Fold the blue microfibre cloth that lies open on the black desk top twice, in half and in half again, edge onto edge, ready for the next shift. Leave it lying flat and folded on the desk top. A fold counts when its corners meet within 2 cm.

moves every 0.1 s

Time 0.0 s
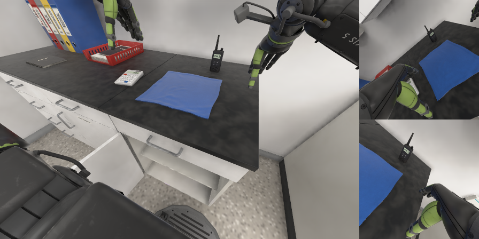C545 R564548348501600499542500591096t515488623i521606624m504606625r487607622l472604602e599525268 L462521354501600501459501409096t515512623i521394624m504394625r487393622l472396602e400505287

R500499499t500501500i500499500m500499500r500499500l500499500 L501499499t500499500i500501500m500501500r500501500l500501500
R497498500t500512501i500488501m500488500r500488500l500491505 L502502502t500489501i500512501m500512500r500512500l500509505
R492498502t500512501i500486501l500492504 L504506508t500488501i500514501r500512500l500508504
R484498505t500514501i500487501m500488500r500489500 L507513517t500486501i500513500m500512500r500512500
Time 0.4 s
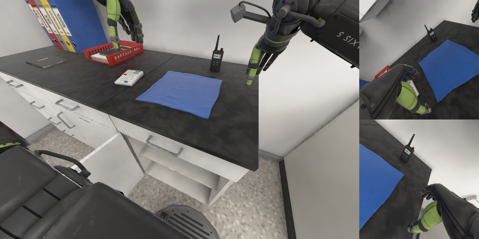C545 R562548349501600499542501591080t515499624i521593625m504595625r487596622l472596607e598525270 L464523357501600501459501409080t515501624i521407625m504405625r487404622l472404607e400505288

R477497509501499500500i500499500m500493500r500494500l501492503 L510519525500499500500i500501500m500507500r500507500l501508503
R472497511t500510501i500496500m500497500r500493500 L512524530t500490501i500504501m500503500r500507500l500505502
R469498511500499500500t500504500m500495500l500496501 L514526532500499500500t500496500i500505500m500505500r500505500l500504501
R468499511500499500500m500495500r500495500 L514528532i500504500m500505500r500504500
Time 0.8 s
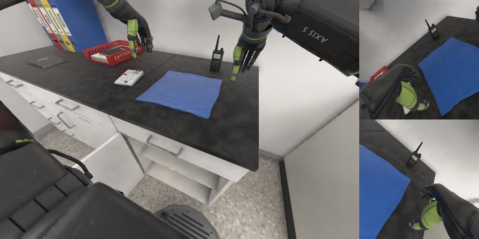C545 R547548357501600499540501592065t515508625i521588626m504589625r488588622l473586610e586523278 L467535373500600500460500408064t515492625i521413626m504411625r488412622l473412609e404505297

R469500511501499501500m500499500 L513529531501499500500t500500499i500502499
R470503511501499501500t501514499i500492500m500497500 L512530529t500492500i500504500
R472507510t500499500i500501500m500499500e473493506 L511530526501499500500t501480498i500510499m500505499
R479509507501499500500t500508500i500495500m500495500e481491502 L508526519t500501500i500500501m500501500
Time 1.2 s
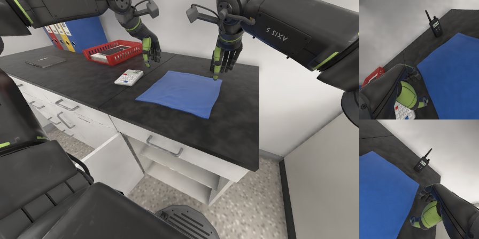C545 R534550362500600500539500592057t515513625i521585626m504586625r488586622l474584610e574522282 L471548386499600500461500408047t516480624i521420625m504417625r488414622l473412609e411506306

R488509503501499500500t499493500i500502500m500499500l500500499e490496501 L505520510500499500500i500497500m500499500
R495507500e496500501 L503511503i500495500
Rm500502500l500500499 L502503500t500505500
Rm500501500l498506498 Lt500502500
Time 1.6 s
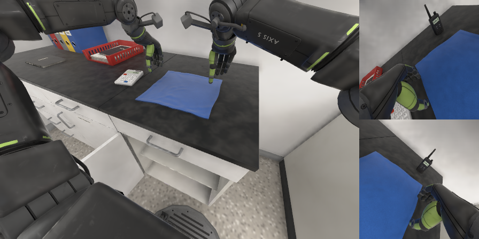C545 R532553363500600500538500592062t515509625i521585626m504585625r488586622l474581611e572521282 L473553388500600500462499408061t515491624i521415625m504415625r488414622l473412609e413508308

hold
hold
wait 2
R501498498 L501497498
hold
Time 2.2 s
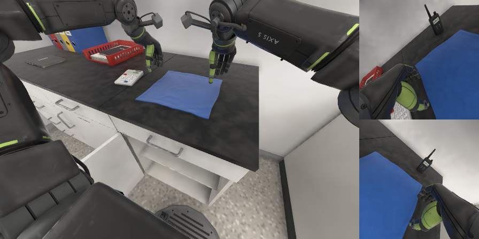C545 R532553363500600500538500592062t514508625i521585626m504585625r488586622l473584611e572521282 L473553388500600500462500408062t515492625i521415625m504414625r488414622l473412609e413508308

R501498498
hold
hold
R504514509 L505512509
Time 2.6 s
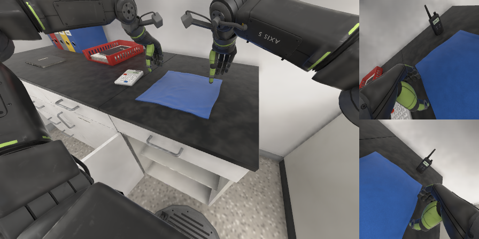C545 R532553363500600500538500592062t514508625i521585626m504585625r488586622l473584611e572520282 L473553388500600500462500408062t515492625i521415625m504414625r488414622l473412609e413508308

R507531518 L509527519
R507543516 L509538518501499500500
R504543509 L505540510
R502533502 L502532501
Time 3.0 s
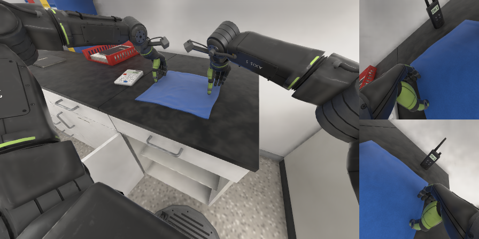C545 R534569369500600500538500592062t514508625i521585626m504585625r488586622l473584611e572529284 L475568394499600500462500407062t515492624i521415625m504414625r488414622l473412609e417511314

R500522498 L501521498500500499500
R500511498 L500510498
hold
hold
Rt501500500
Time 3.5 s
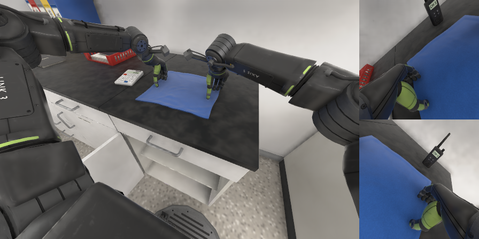C545 R536575367500600501539499592062t515508625i521585626m504585625r488586622l473584611e575532283 L478573392500600500462500408062t515492624i521415625m504414625r488414622l473412609e418513313

L501500499
R500501498m500501500 L501501499
R500502498t501505500i500496500m500495500r500495500l499502499 Lt500495500i500505500m500505500r500505500l500505500
Rt500505500l499502499 L500501499
Ri500496500r500495500l499502499 Li500505500m500505500r500505500l500504500
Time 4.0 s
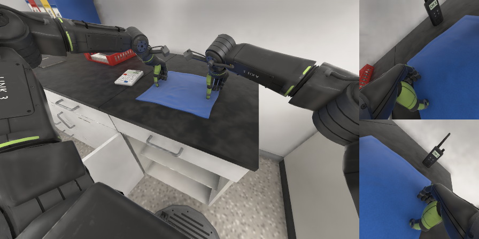C545 R536575367500600501538499592060t515509624i521584626m504583625r488583622l473583611e575532283 L478573393500600500462501408059t515490625i521417625m504416625r488416622l473415609e419513313

Rt500505500i500495500m500495500r500495500l499503498 Lt500496500i500505500m500505500r500505500l500504500
Rm500495500r500495500l499503498 Lt500496500i500505500r500505500l500504500
Rt500505500i500495500m500495500r500495500l499504498 Lt500496500i500505500m500505500r500505500l500504500
Rt500505500i500495500m500495500r500495500l499508498 Lt500496500i500505500m500504500r500505500l500504500
